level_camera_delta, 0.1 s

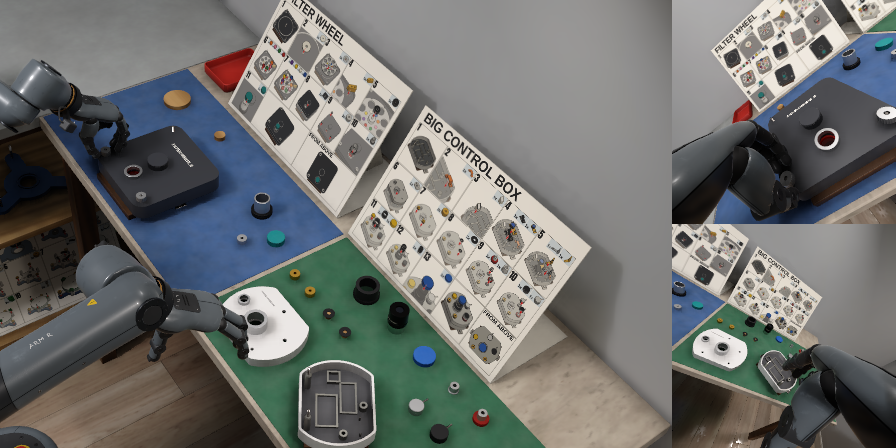R -115 1084 810, 0 100 0, 94 0 35, 96, tips 17 -13 122, 29 106 123, 6 107 125, -18 107 121. L -361 1250 1407, -1 100 0, -77 0 -64, 28, tips 16 -25 123, 26 -70 124, 6 -69 125, -13 -40 66. Base. Camera 2180, 6 71 70, 100 -8 0

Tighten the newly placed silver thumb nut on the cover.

R500500500 L499501500500499500499t500500500i500500500m500501500r500500500 B500500500
